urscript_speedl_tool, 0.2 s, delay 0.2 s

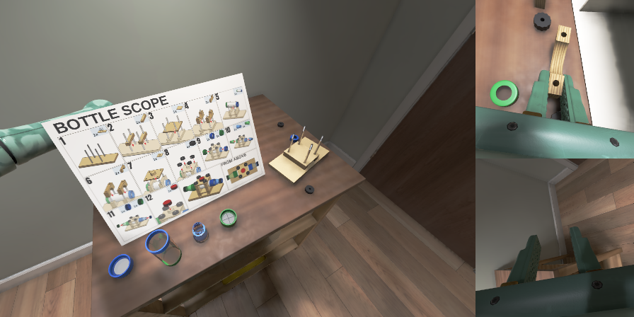R 576 276 173, 25 64 73, 38 63 -68, 38. L -218 432 446, 68 71 19, 26 1 -97, 16. Base. Head 3 48. Camera 1220, 0 74 67, 100 0 0

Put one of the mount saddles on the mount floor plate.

speedl(in_tool([0.000, 0.000, 0.000, 0.00, 0.00, 0.00]), a=5) # right
rq_move(166) # right
speedl(in_tool([0.039, 0.001, -0.041, 0.00, 0.00, 0.00]), a=5) # left
rq_move(255) # left
set_base([0.000, 0.000, 0.00])
set_head([0.00, 0.00])
